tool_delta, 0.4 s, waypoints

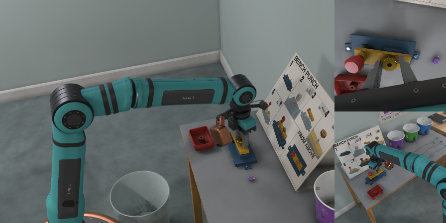R 140 1160 1240, 0 100 0, 50 0 -87, 36. Camera 1228, -7 63 78, 99 11 0

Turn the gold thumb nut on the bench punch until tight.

R499500499500500476500
